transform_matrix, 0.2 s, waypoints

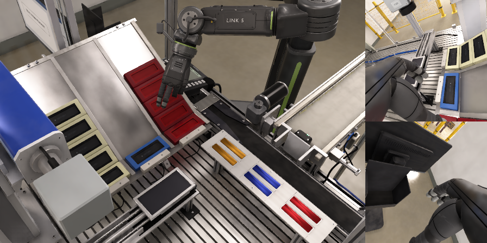R 568 22 334, 0 0 -100, 100 0 0, 81, tips 13 -10 103, 18 89 104, 3 90 105, -11 90 102, -24 88 86. L 394 585 292, 20 -4 -98, -15 -99 1, 70, tips 13 2 104, 20 -80 105, 5 -81 105, -9 -34 56, -18 -33 50. Camera 329 1257 965, 1 -65 -76, -100 -6 4
right matrix: 0.000 1.000 -0.001 0.568 1.000 0.000 -0.001 0.022 -0.001 -0.001 -1.000 0.334; gripper: 0.081; thumb: 0.013 -0.010 0.103; index: 0.018 0.089 0.104; middle: 0.003 0.090 0.105; ring: -0.011 0.090 0.102; little: -0.024 0.088 0.086
left matrix: 0.968 -0.149 0.201 0.394 -0.144 -0.989 -0.040 0.585 0.205 0.010 -0.979 0.292; gripper: 0.070; thumb: 0.013 0.002 0.104; index: 0.020 -0.080 0.105; middle: 0.005 -0.081 0.105; ring: -0.009 -0.034 0.056; little: -0.018 -0.033 0.050

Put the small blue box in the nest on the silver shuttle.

left matrix: 0.972 0.033 0.231 0.405 0.039 -0.999 -0.019 0.599 0.230 0.027 -0.973 0.282; middle: 0.005 -0.080 0.105
